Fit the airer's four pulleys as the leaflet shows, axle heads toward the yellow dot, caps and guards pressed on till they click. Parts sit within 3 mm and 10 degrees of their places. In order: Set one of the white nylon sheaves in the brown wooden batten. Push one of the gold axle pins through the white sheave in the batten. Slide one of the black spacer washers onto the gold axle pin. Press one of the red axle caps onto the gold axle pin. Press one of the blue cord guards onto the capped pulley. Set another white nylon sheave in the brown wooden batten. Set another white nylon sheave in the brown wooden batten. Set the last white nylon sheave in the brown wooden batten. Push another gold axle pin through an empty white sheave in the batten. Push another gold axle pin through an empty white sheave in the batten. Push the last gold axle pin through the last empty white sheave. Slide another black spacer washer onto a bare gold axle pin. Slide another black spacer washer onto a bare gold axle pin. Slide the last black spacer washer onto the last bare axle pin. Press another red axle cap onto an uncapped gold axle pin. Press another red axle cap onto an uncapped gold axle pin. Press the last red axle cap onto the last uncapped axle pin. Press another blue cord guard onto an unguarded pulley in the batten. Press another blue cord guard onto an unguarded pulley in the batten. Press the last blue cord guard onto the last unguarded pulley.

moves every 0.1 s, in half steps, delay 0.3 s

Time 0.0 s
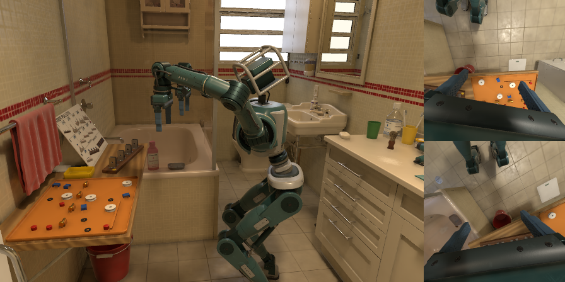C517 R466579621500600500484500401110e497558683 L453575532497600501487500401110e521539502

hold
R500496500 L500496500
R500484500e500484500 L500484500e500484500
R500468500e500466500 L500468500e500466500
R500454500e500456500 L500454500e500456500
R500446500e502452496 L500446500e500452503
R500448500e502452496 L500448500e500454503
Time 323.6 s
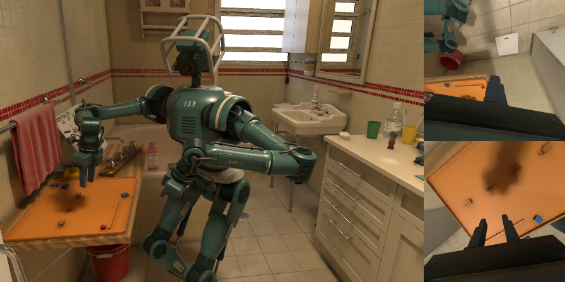C517 R391617492482598503522501598034e369571558 L467615441458590514471501404000e563577445

R530514473504484526500e525474448
R536516471504484529500e533478441
R536516471503484530500e539474438
R536516471501482531500e544478439
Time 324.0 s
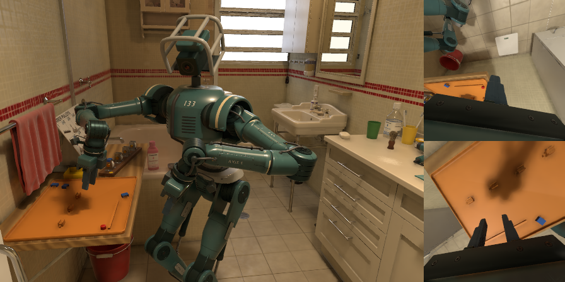C517 R395619490473596503516501599034e371568554 L467615442458590514471501404000e563577445

R537516469501480531500e546490440
R537514469500480530500e551486443
R537514469498482531500e557484444
R533516468497482532500e558492448
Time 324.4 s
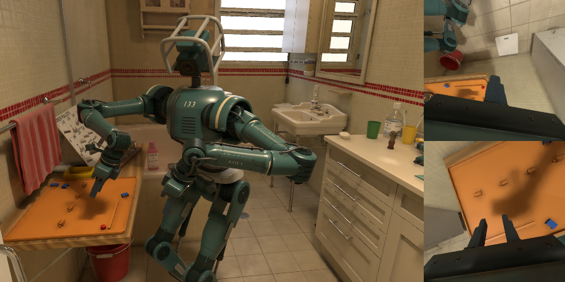C517 R402623483451587500503501600034e379563540 L467615441458590514471501404000e563578445

R534518466496482531500e559504452
R532522466497482530500e560510457
R529526466496482528500
R509534468494486524500
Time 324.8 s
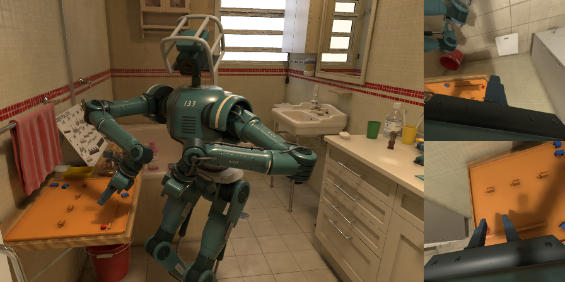C517 R409626476433574491488501599034e391561528 L467615442458590514471501404000e563577446

R489544472496490517500e525536489
R478540482497494508500e503536500
R481532490e494524505
R488516495
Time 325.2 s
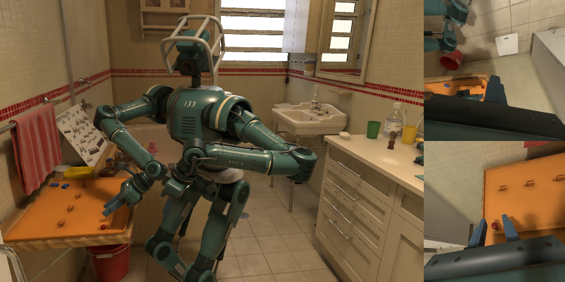C517 R413633469421559481477501597034e403564520 L467615441458590514471501404000e563578445

hold
hold
hold
hold
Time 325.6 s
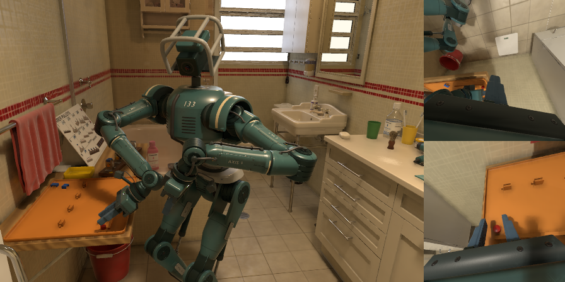C517 R410638467420557479475502597034e404570521 L467615441458590514471501404000e563578445

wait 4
R500508503
R500514503
R501516501
R503510500
R501506501
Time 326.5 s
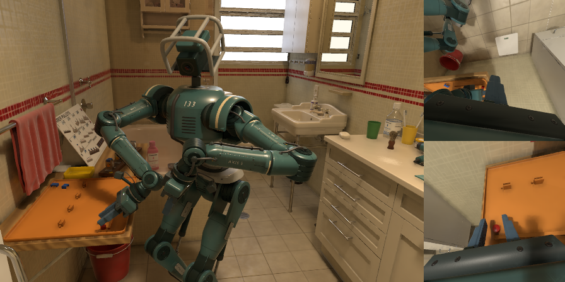C517 R410640468421557479475502597034e404570521 L467615442458590514471501404000e563578445

hold
hold
hold
R503506500
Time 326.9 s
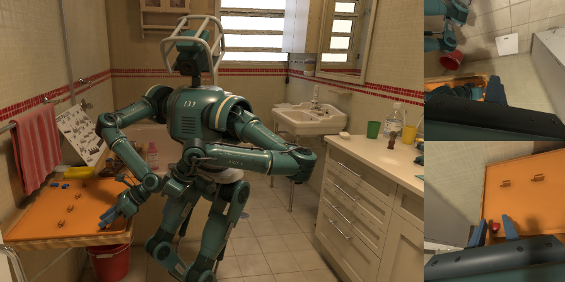C517 R410642468421557479475502597034e404572521 L467615441458590514471501404000e563578445

R504512499501500499500
R504514499
R504512499
R503508497
hold
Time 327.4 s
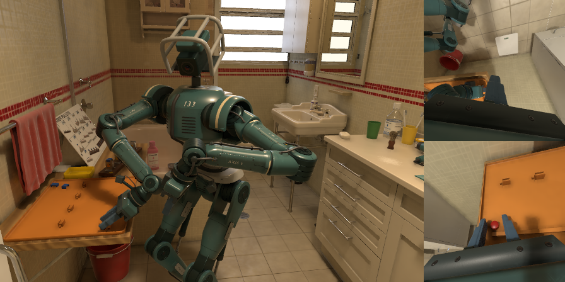C517 R410643468421558479475501597034e405573520 L467615441458590514471501404000e563578445

R500500500
R500500500500500500475
hold
R500500500
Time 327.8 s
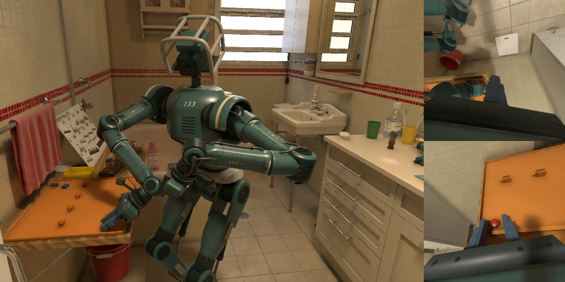C517 R411645468421558479475501597034e406574520 L467615441458590514471501404000e563578445

hold
hold
hold
hold
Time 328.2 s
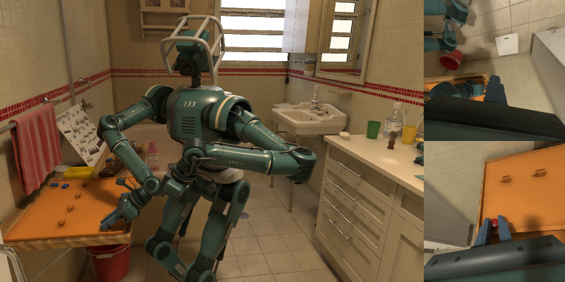C517 R411645468421558479475501597017e406574520 L467615441458590514471501404000e563578445

hold
R500484500
R503464500
R510446505502502493500
R512438511504506486500
R494446511506510476500
R472462511507512469500
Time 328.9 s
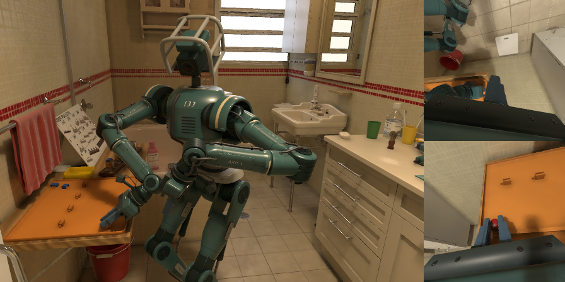C517 R411641468421558479475501597017e405572520 L467615441458590514471501404000e563578445

R460474509508514464500
R460476506506514465500
R460474506505512463500
R460474509505512463500
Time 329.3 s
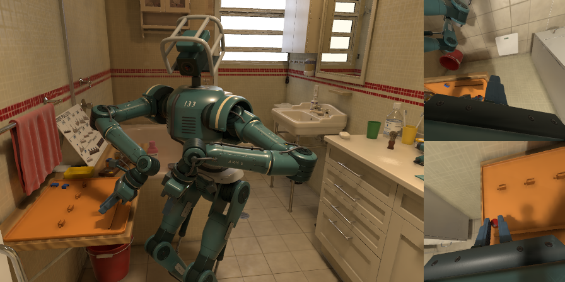C517 R410630470430570486481501598017e397564524 L467615441458590514471501404000e563578446

R457474512503514465500
R457476509503514465500
R457478506500512465500
R460482506499512466500
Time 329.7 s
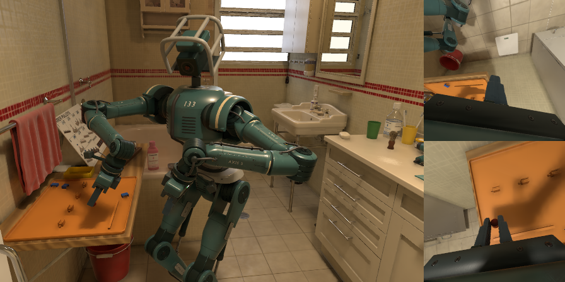C517 R402624471451587495491501600017e386562533 L467615441458590514471501404000e563578446

R468486507500510473500
R481492503501506483500
R493496501
hold
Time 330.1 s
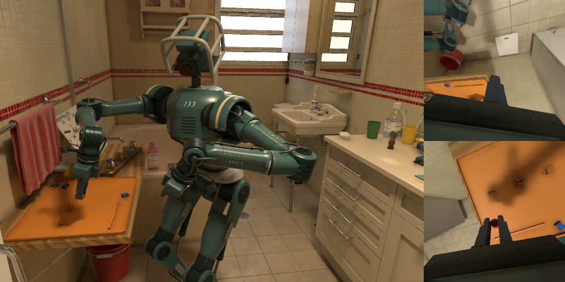C517 R393619473475597499501501600017e378562542 L467615441458590514471501404000e563578446

R500500500500500500500
hold
hold
R500500500 B500500496
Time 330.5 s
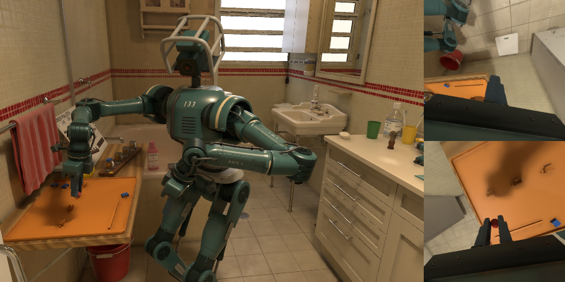C517 R390618474483598500504500600017e377562544 L467615442458590514471501404000e563578446

B500500490
B500500482
B500500474
B500500467
B500500460
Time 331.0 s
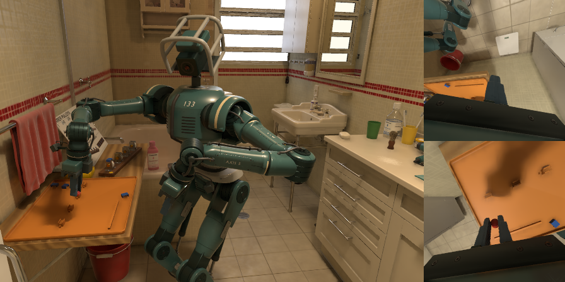C517 R388618475483598501506500600017e377562545 L465615442459590514469501405000e562578445

B500500453
B500500447
B500500442
B500500436
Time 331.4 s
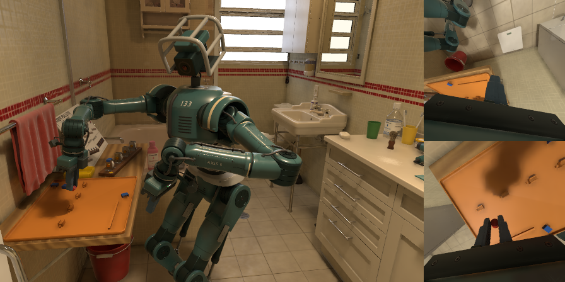C517 R380618487483598503516500599017e376562556 L453615445460590519459501409000e551578438

B500500431
B500500427
B500500423
B500500420
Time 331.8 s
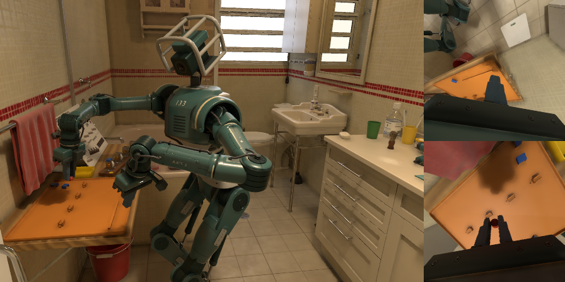C517 R369618508484598506534500594017e377562576 L433615454465590526443501418000e529578430

B500500419
B500500416
B500500415
B500500414
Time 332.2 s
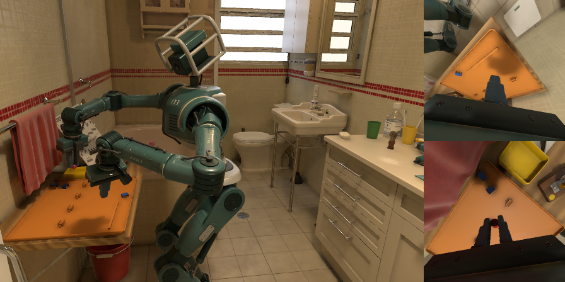C517 R360618537485598509554500584017e384562601 L410615470471590533426501433000e499578424

B500500416
B500500417
B500500418
B500500421
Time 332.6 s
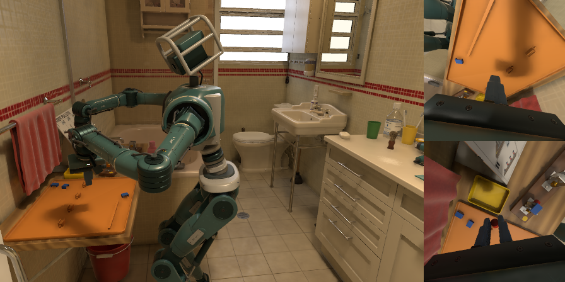C517 R359618570488598513574500568017e398562626 L390615493481590539411501454000e465578426

B500500424
B500500427
B500500432
B500500436
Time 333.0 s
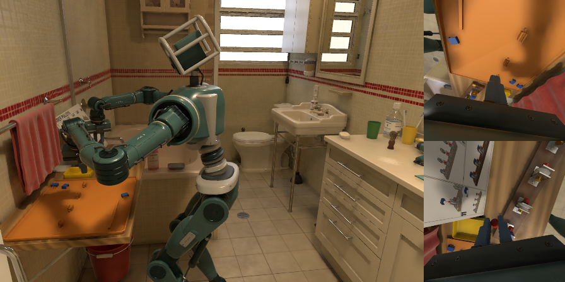C517 R366618602491598515588500548017e417562647 L378615519491590543403501476000e434578437

B500500441
B500500448
B500500455
B500500460
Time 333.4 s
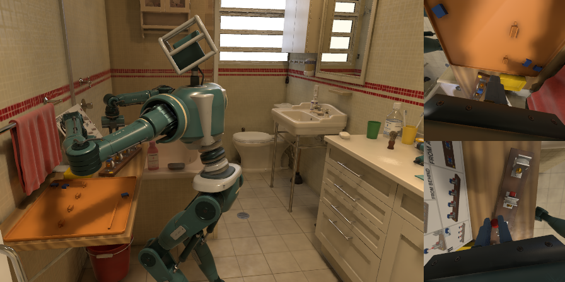C517 R377618626495598516596500529017e437562660 L372615542499590544400501496000e409578451

B500500467
B500500475
B500500482
B500500490
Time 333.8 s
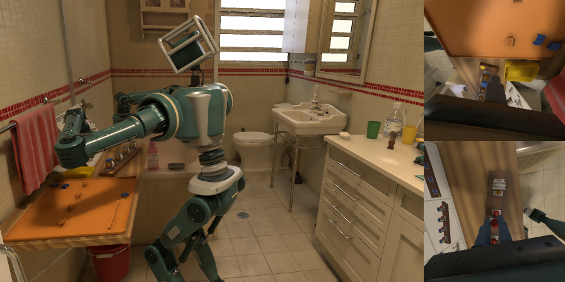C517 R387618640497599517599500516017e452562667 L371615558505590543400501509000e395578464

hold
hold
R501500504496502498500 L502500514
R501502510489504499500 L505502533
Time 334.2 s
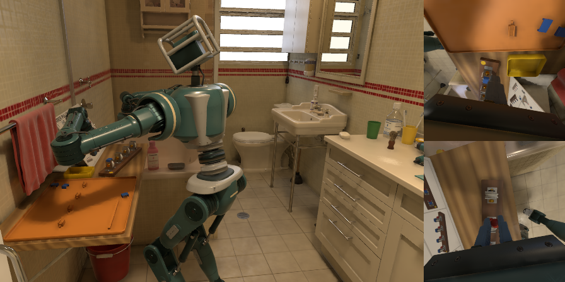C517 R391618645498598517599500512017e458562669 L371615564507590543401501514000e390578469

R499504520480506499500 L508504560
R497504527473508497500 L511504581
R497502532469510498500 L515506594500498500500
R498500534466512498500 L516508599
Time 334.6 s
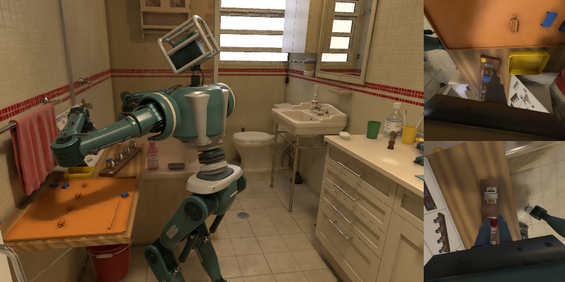C517 R391618646498599512599500510017e459563669 L372615568507590543401501514000e388580472

R498498534466512498500 L519508602
R498498534467510500500 L520506603
R498500534466510501500 L520508606
R497500535466510501500 L518510604
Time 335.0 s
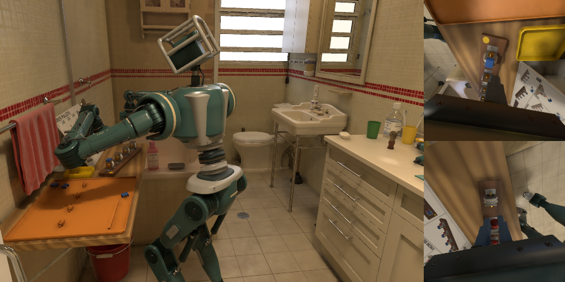C517 R390618653500599488600500502017e462566672 L375616588507590543401501513000e380589491

R497502535466512501500 L520508600500498500500
R498504534467512502500 L522502596
R498514534470510503500 L520500597
R497522530473508503500 L519504599501498501500
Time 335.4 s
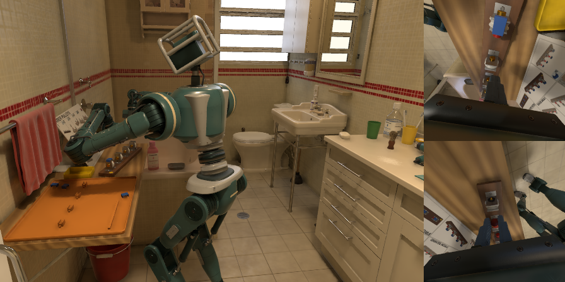C517 R389618660498593464600500495017e464570673 L379618611507590543401501513000e377594514

R498528515482506500500 L519506602
R500530506492504500500 L520506603
R500518500 L519510599
L515516589
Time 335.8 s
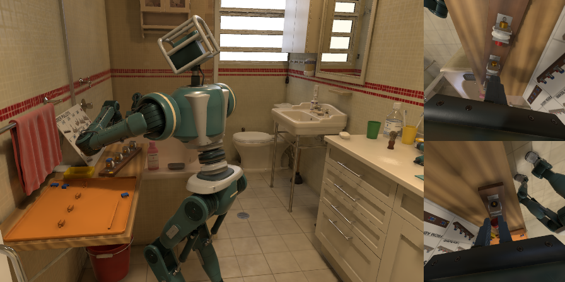C517 R389621667493583445599499487017e462574671 L383619632506590543401501512000e379594535

L508524557
L500528527
L497520505
R500500500
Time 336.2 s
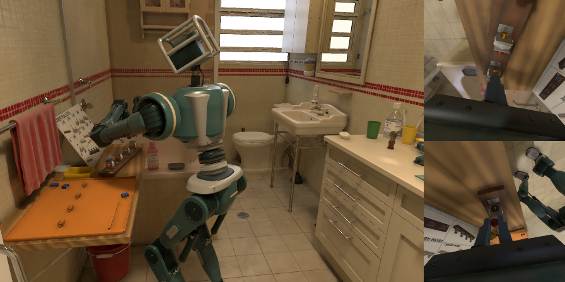C517 R389624667493582443599499487017e461576670 L387622652506590543401501512000e385591554

hold
hold
hold
hold
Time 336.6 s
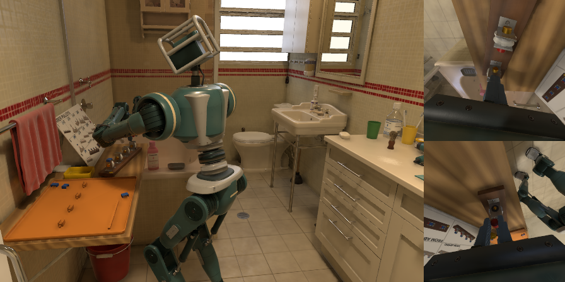C517 R389624667493582443599499487017e461576670 L387625653506590543401501512000e387592557

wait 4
R501510501 L497512494500498500500
R503520503 L496526490
R504532502499500501500 L499536490e498514486
R504538502 L502540496e502514490
R504540502 L500534503e506510500
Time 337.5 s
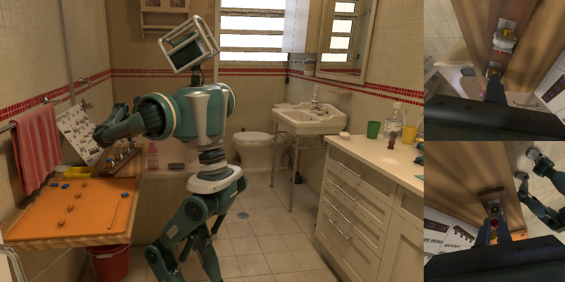C517 R389626668493582443599499487017e461576670 L387627652505590543401501511000e387593556

R503534500 L499526511
R501526499 L502514514
R500520497 L504506513
L502498509
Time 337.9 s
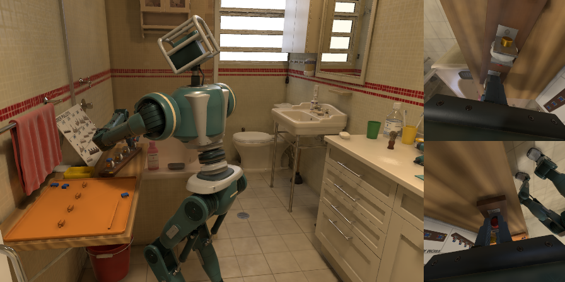C517 R390633668493582443599500487017e461579669 L387634652505590543401501511000e387596554

hold
hold
hold
hold
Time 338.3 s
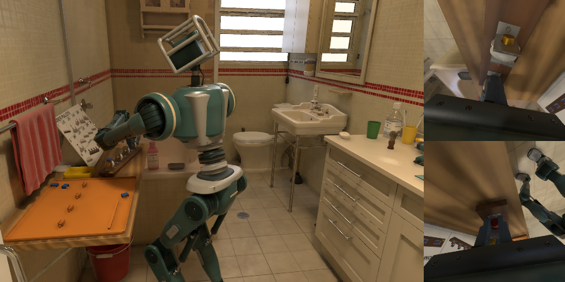C517 R390637667493582443599500487017e460581668 L387635654505590543401501510000e389596556

R499502499
R496504493
R498502489
R498500489
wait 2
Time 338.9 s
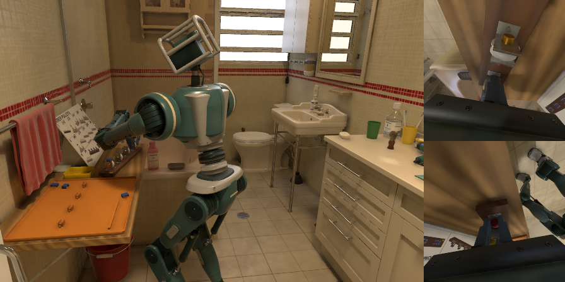C517 R390637666493582443599500487017e460581668 L387635654505590542401501510000e389596556

hold
R499502493 L502498509
R499502487 L504498513
R498502483
R497502479 L505496514
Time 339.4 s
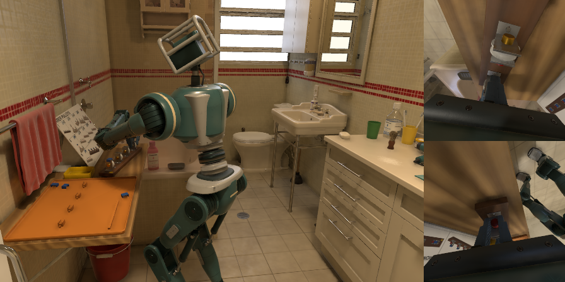C517 R390637665493582443599500487017e461582668 L387635654505590542401501510000e389596556

hold
L506494516
hold
hold
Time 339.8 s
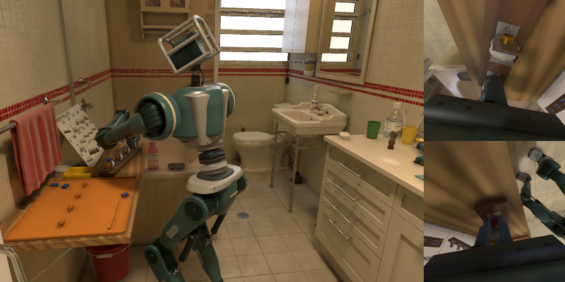C517 R390637665492583444599500485017e462582670 L386636654505591541401501510000e389595557

R498502489 L507494510
R499502496 L505494503
R500502500 L506496500
R500502503 L501500499
hold
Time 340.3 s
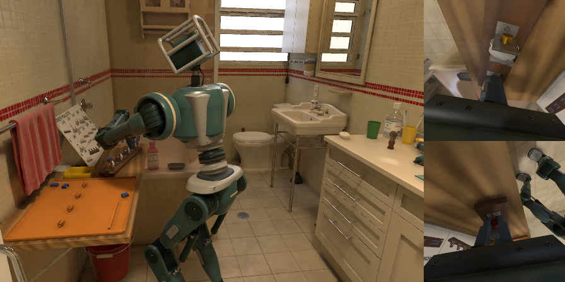C517 R390637665492582444599500486017e462582669 L386635654505591542401501510000e389595557

L499500499501500499500
hold
hold
hold
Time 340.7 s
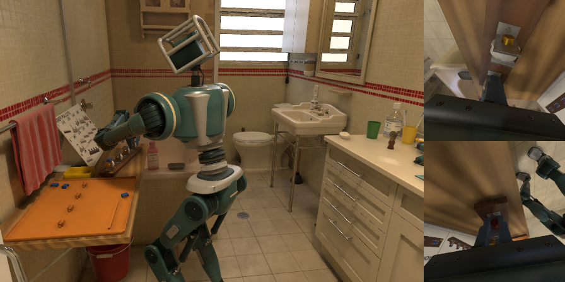C517 R390637665493582443599500487017e461582668 L387635654505590543401501511000e388596556

R500502503501500499515 L499488496
R501500504 L498470489500500500540
R500490506 L494440484500498500540
R501474510 L491424478497492500540
R502450509 L481446455494480500535
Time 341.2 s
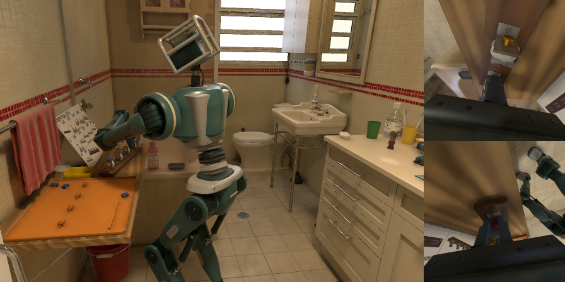C517 R390637665493582443599499487022e461582668 L387634653506590544401501511000e388596555

R507432505501500501500 L474482429492470500500
R524436494507498499500 L469502420492466500500
R546452485513494499505 L471504426492468500500
R564470478517492498500 L470506428490470498500e482502447
